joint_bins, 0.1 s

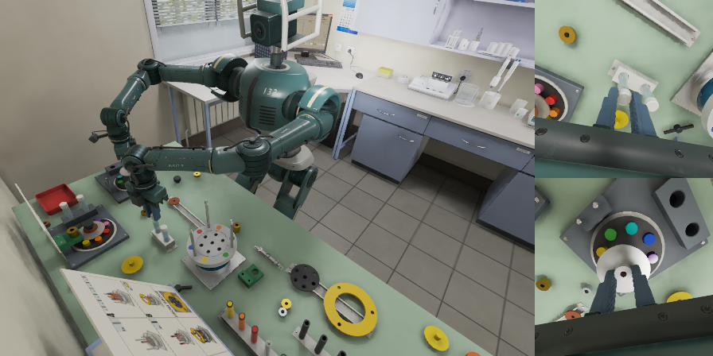R joints 89 55 -101 93 -90 79 63, 487 -305 88, 0 1 -100, -42 -91 -1, 23. L joints 87 1 -94 53 89 -85 67, 562 -6 107, 1 1 -100, -26 96 0, 18. Torso joints 385. Base. Camera 778 597 739, -61 -48 -63, -66 75 7

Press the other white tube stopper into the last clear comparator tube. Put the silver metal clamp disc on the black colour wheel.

127 128 128 127 128 127 126 39 128 128 128 128 128 128 128 0 128 128 128 128
